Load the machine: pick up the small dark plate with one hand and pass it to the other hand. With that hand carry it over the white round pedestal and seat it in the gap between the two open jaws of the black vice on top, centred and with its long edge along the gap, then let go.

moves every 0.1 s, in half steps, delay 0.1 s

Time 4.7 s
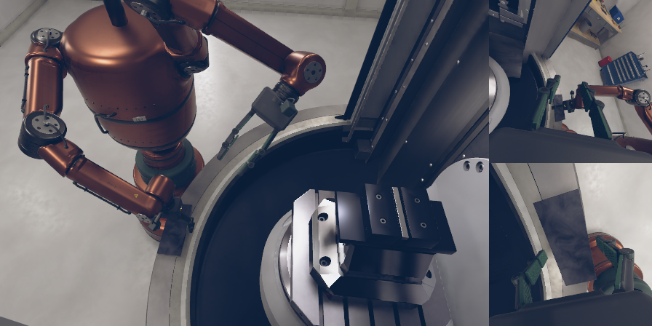C553 R438770375500600500401500511110e365659391 L496647361439557445421459545050e456572413

R499506502500500500460
R500502500500500500460
R500500500500500500460
R500500500500500500490
R500500500500500500490
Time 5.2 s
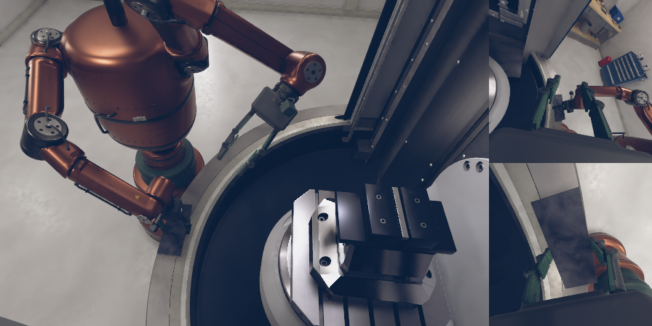C553 R438771375500600500401500511085e365660391 L496647361439557445421459546050e456572413

R500500500500500500490
hold
hold
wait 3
R500486500
R499470502
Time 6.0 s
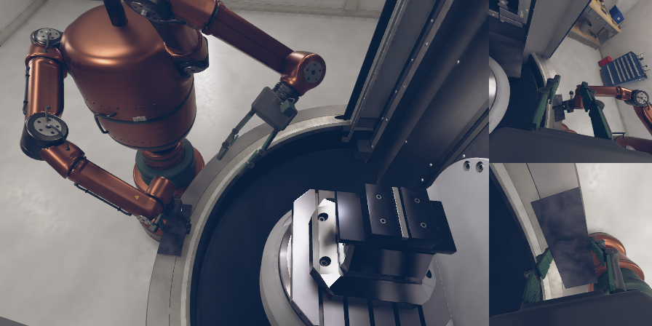C553 R437771375500600501401500511085e365660391 L496647361439557445421459545050e456572413

R500438500498500499500
R503404500498502493500e479424491
R504364498497508485500e456406488
R505356497496512476500e435406489
R510356490497518469500e422418492
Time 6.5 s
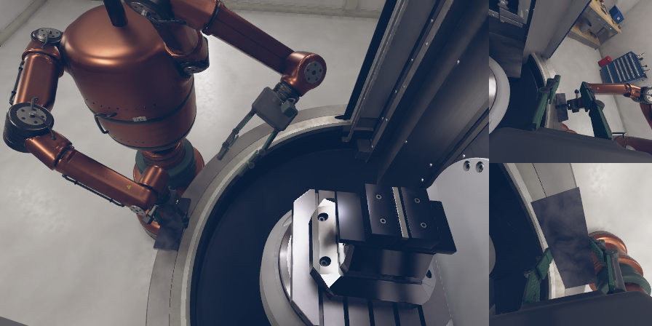C553 R438752375508600498402508515084e357645389 L496647361439557445421459546050e456572413

R514368486496518466500e416422499
R519374482494520462500
R525378479494520462500
R527386476494520462500
R530392473494518462500
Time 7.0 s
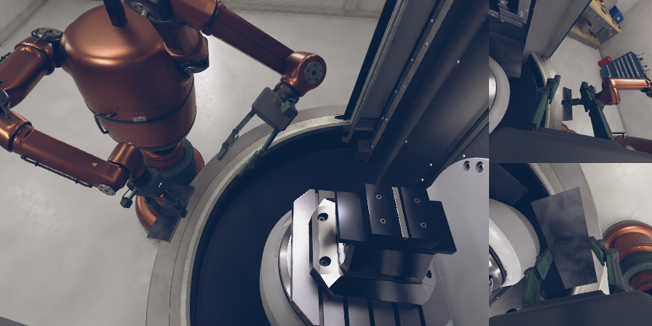C553 R443726371535593490412537530084e339631389 L496647361439557446421459546050e456572413

R531398468493518464500
R533400468494520462500
R537402463493520461500
R538406462493520461500e477472510
R540406460492518463500
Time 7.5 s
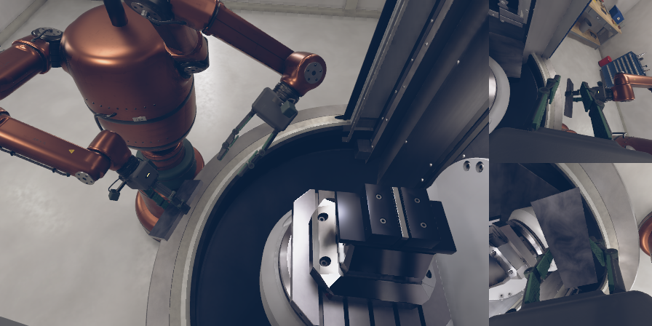C553 R451705362559578478433562540084e331626391 L496647361439557445421459545050e456572413

R541406458493518464500
R545400457492518463500
R546398455493520461500
R547394453493520461500
R546394455493518464500
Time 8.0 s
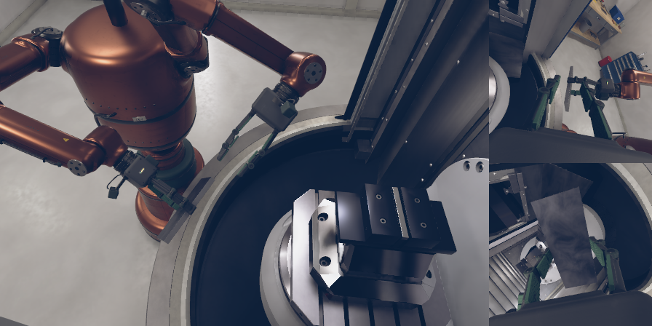C553 R462685351574556463461580546084e333619393 L496648361439557445421459545050e456572413

R541402458493514471500e528474507
R533416465493510477500e522490502
R524434473495508483500e513498500
R514452483496506489500e508500499
R505468491e503500500
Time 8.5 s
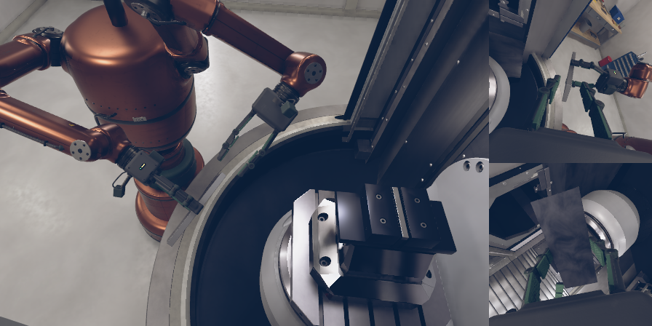C553 R471670342578543455479586546084e338616393 L496648361439557445421459545050e456572413

hold
R496486502498500496500
hold
hold
hold
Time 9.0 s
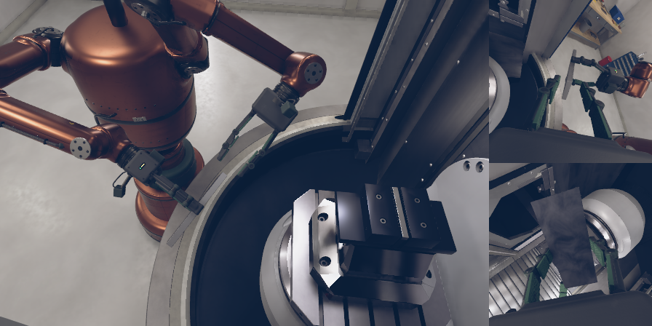C553 R471669342579542454480587545084e338617393 L496648361439557446421459545050e456572413

hold
hold
R498486503498500496500
R498482506
hold
hold
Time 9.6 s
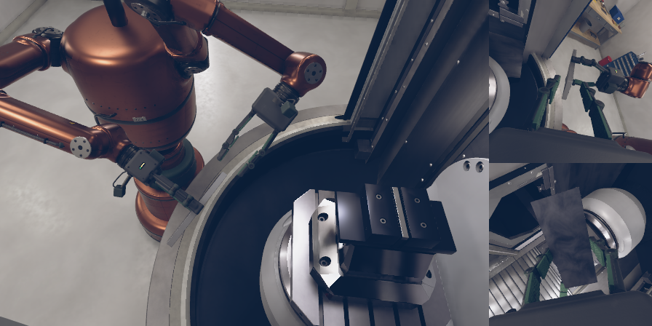C553 R471668342579541454481587545084e337617393 L496648361439557446421459545050e456572413

hold
hold
L490504497
L482512488
L466528475
L453540463500502500500
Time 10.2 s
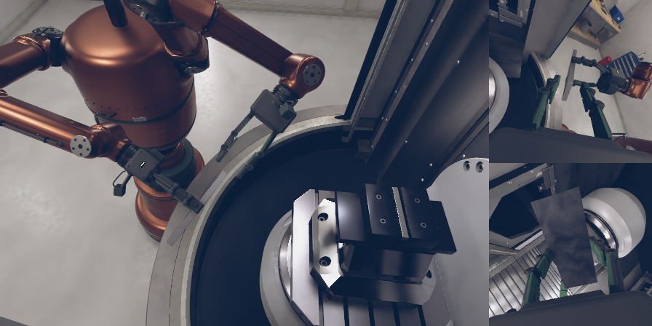C553 R471668342579541454481587545084e337617393 L494649359439557446421459545050e454574411

L442550454
L438552450500500500493e463526476
L441550455
L449542462
L458534469
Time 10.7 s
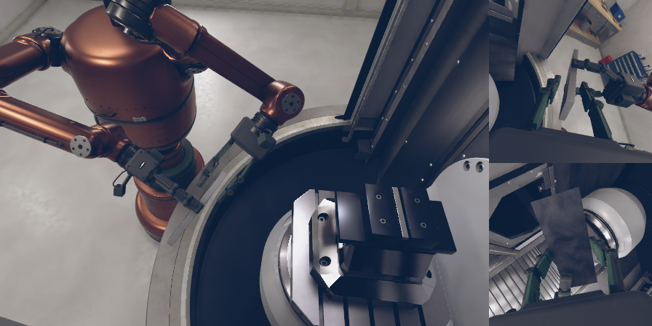C553 R471668342579541454481587545084e337617393 L481661348438557446422458546043e446580405

L468526477498500499460
L476518486500500500460
L483510492500500500461
hold
hold
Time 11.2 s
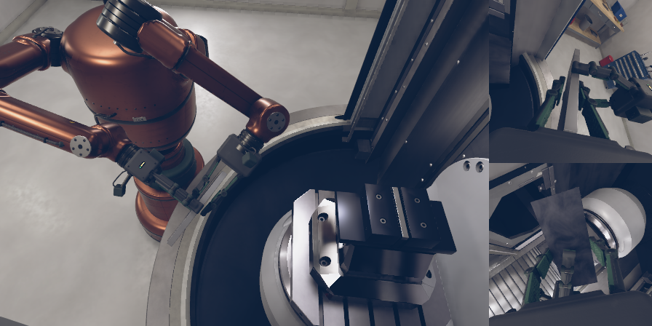C553 R471668342579541454481587545084e337617393 L475667343438558447422458546019e442583403

hold
hold
hold
hold
L498496506
L498494506
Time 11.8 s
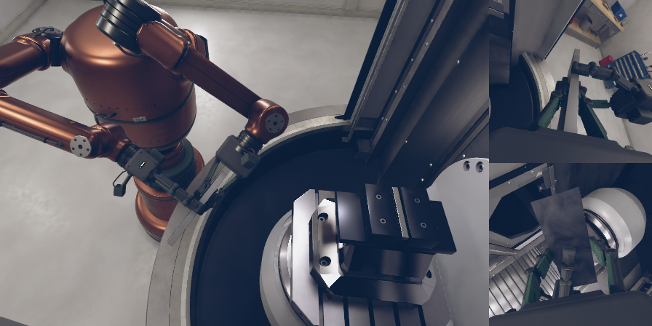C553 R471668342579541454481587545084e338617393 L475667343438558447422458546015e442583403

hold
hold
hold
R499496502500500500514
R499496502500500500511
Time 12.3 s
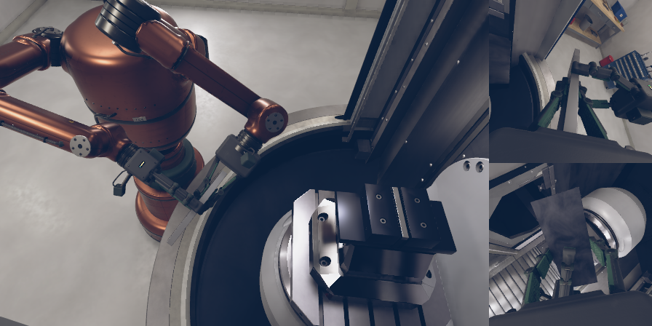C553 R471668342579541455481587545087e338617393 L475667343438558447421458546015e442583403

hold
hold
R495498503500500500521
R492496507 L507486501497500500500
R487494510 L517484495
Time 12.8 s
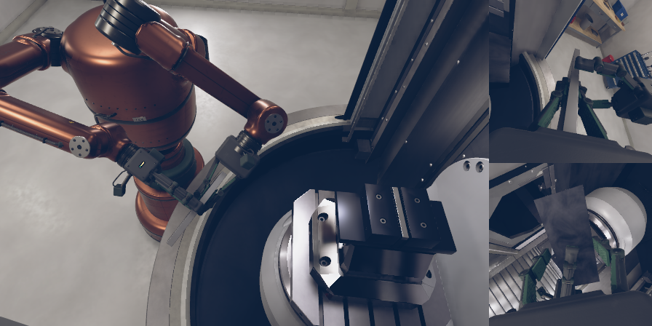C553 R471667342579541455481587545103e337616393 L475668343438558447421458546015e442583403

R476492517e479486507 L536474488496498499500
R464488522e467482509 L552466480494496501500
R451478530e450478514 L574454478491492498500
R442470538e437476518 L593436480488490496500
R433466542e432470525 L603426483485486493500
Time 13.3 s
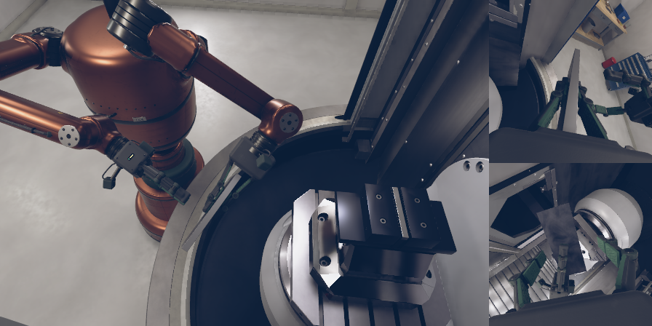C553 R462663347579541454481587545118e328613396 L489662337442558443419462544015e450583401

R431464545 L605420487483484492500
R436466541 L602422494482482491500
R446472536 L601418499480482489500
R460482527 L600418503480482489500
R474488520 L600416506480482489500
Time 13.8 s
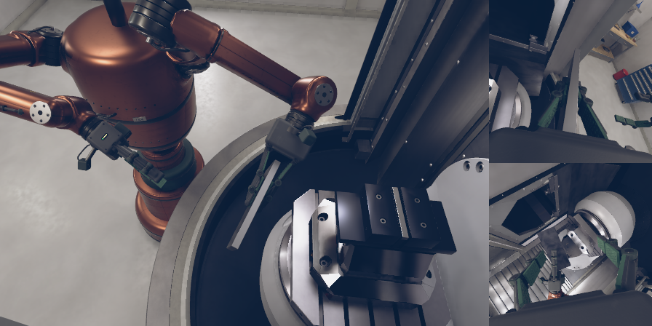C553 R449656354579541454481587545118e314607402 L513646335455555429410474536015e460580404

R486492512 L602420507480480489500
L605422507479480488500
R496498505 L606428505482480488500
L612436505482482488500
L614446502482482488500
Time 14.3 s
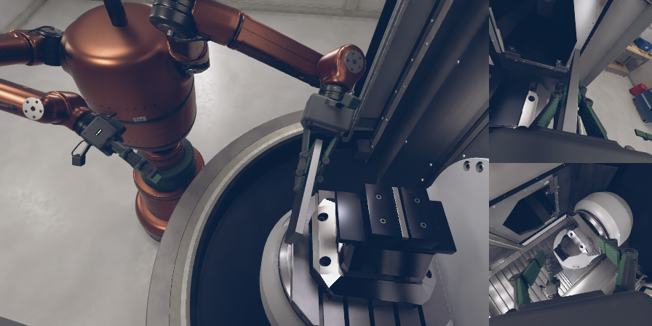C553 R447656356579541455481587545118e312606403 L539631335473548417404488524015e471578406

L617456501480482489500
L618466500482482491500
L619476498485484490500
L618486497486488492500
L612492495489492494500
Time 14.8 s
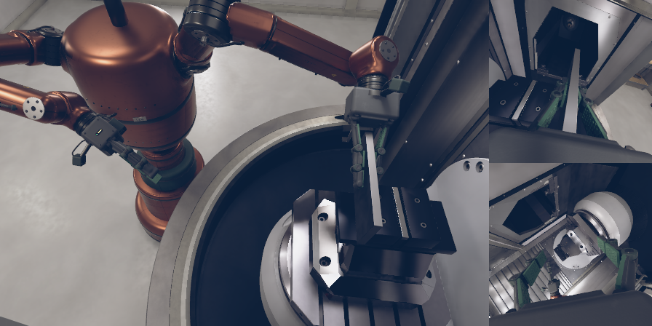C553 R447656356579541455481587545118e312606403 L568627334487541410401497513015e489583406

L598496496
L581496498
L557494499
L536490500494498498500
L514486501
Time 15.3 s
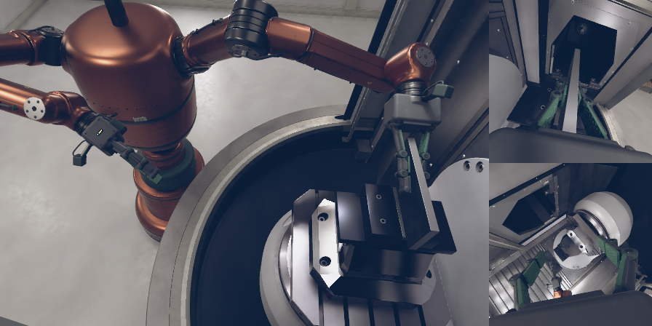C553 R448656356579541455481587545118e312606403 L587629332489539409401499512015e506592409

hold
hold
hold
hold
L496486505
hold
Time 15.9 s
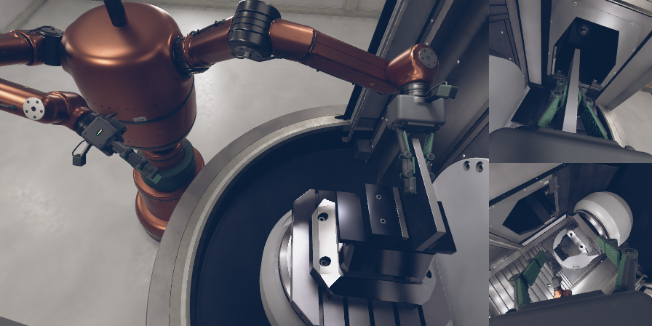C553 R448656356579541455481587545118e312606403 L588629332490539408401499511015e506592409

L495486506494500501500
R492498507
R491500505
hold
R495498503
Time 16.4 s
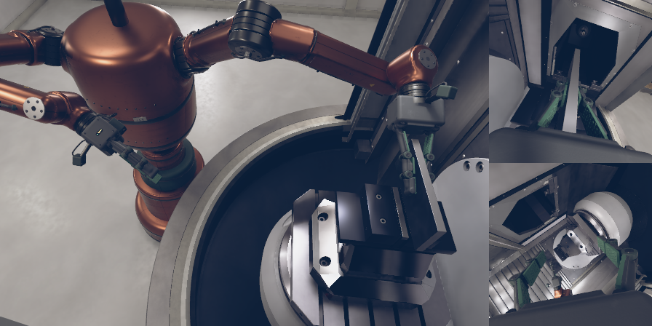C553 R447656356579541455481587545118e312607403 L588629332489538408401499511015e506592409

hold
hold
L496492505
L495498503
L495508503498500499500
L493512505
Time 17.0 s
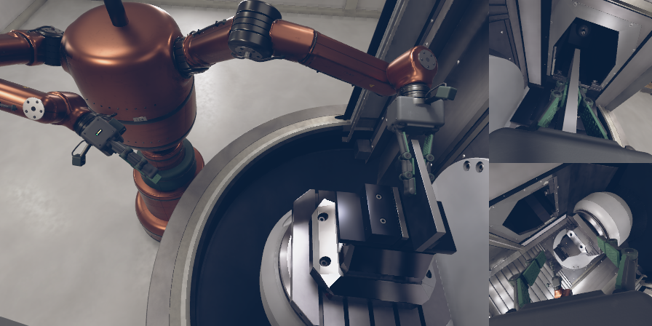C553 R447656356579541455481587545118e312607403 L588630332489538408401499511015e507593408

L495514506
L495510506
L495508506497498500500
L495504506
L495500506
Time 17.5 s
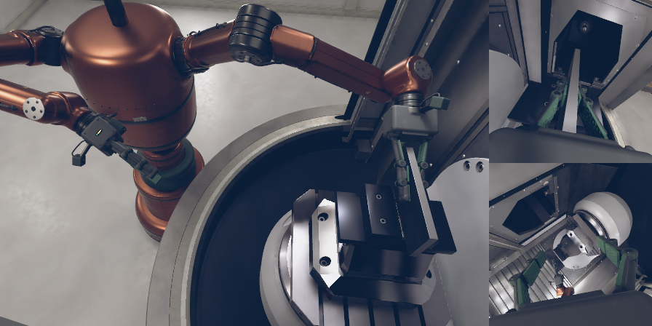C553 R447656356579541455481587545118e312607403 L588637332490539408401499510015e506594407

L495496506
L495496506
hold
hold
L496490505497500500500
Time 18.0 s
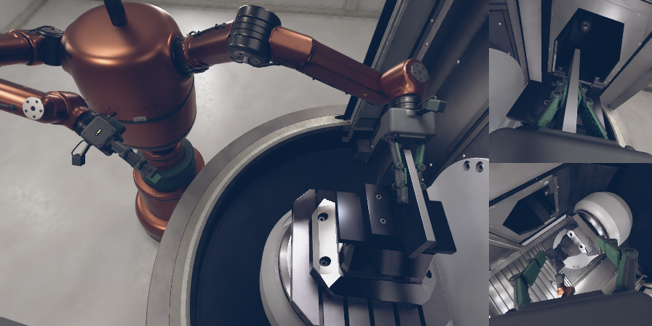C553 R447656356579541455481587545118e312607403 L587637331490539408401500510015e506594407

hold
hold
hold
L496488505
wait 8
L495496503500500500515
L495496503500500500512
hold
L502504504
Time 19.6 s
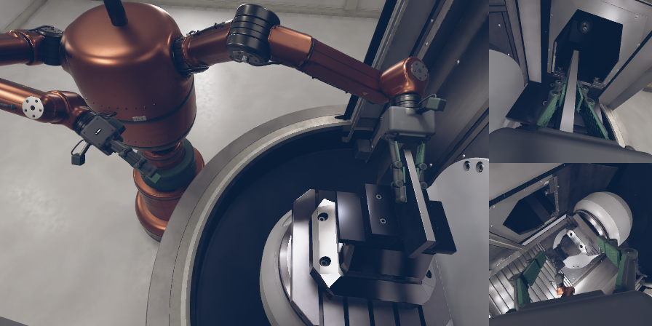C553 R446656356579541455481587545118e312607403 L586636332490539408401500511027e506594407

hold
hold
L498500506500500500533
L498500512
L502496522
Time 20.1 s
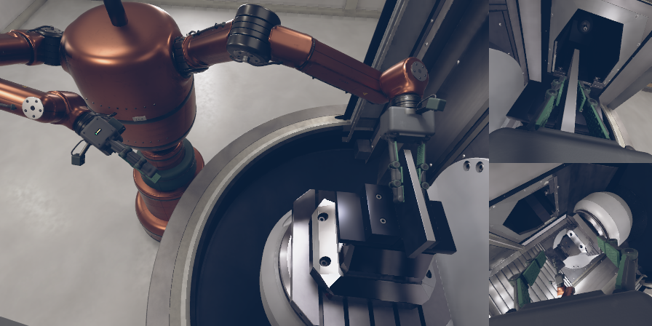C553 R447656356579541455481587545118e312607403 L587637332490539408401500510035e506594407

L506486538
L506474556
L507462572
L508454586
L511450598
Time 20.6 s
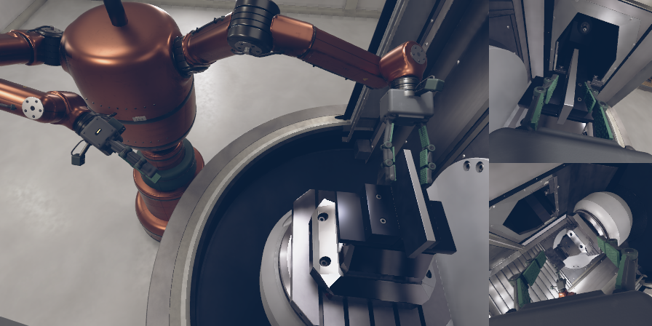C553 R447656356579541455481587545118e312607403 L589631346491539408401500510060e507589412

L512448604
L510450600
L508456586
L507468562
L504482537
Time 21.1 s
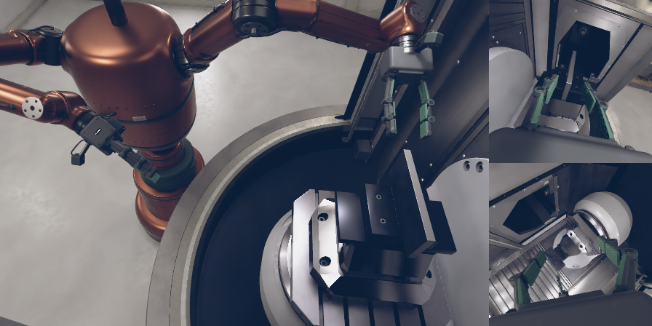C553 R447656356579541455481587545118e312607403 L591620367491539408400500510060e508584420

L502492517
hold
hold
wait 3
L498500499
hold
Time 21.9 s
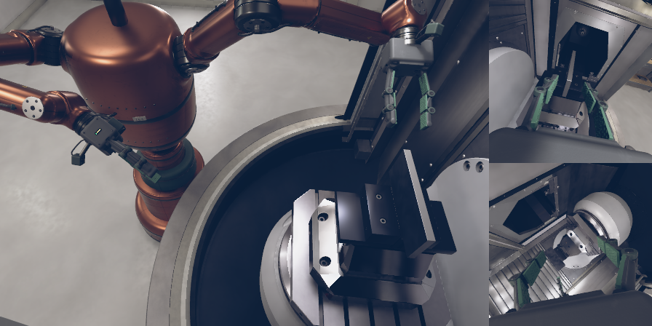C553 R447656356579541455481587545118e312607403 L591619369490539408401500510060e509583421

L498500499
hold
hold
hold
hold
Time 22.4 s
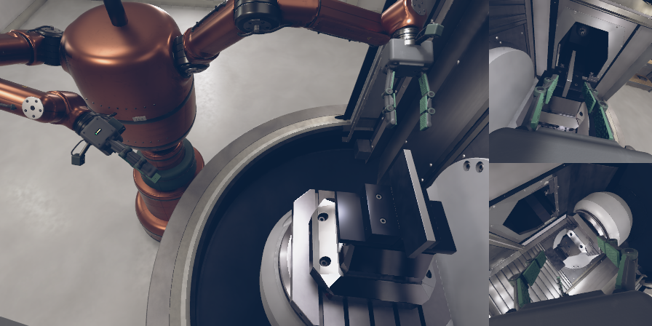C553 R447656356579541455481587545118e312607403 L591620369490539408401500510060e509583421

L500498500
hold
hold
hold
hold
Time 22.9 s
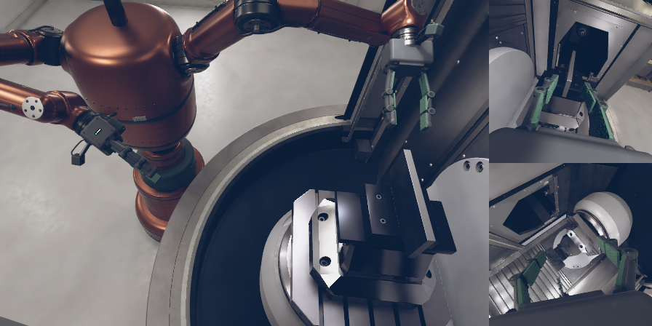C553 R447656356579541455481587545118e312607403 L591620369490539408401500510060e509583421

done
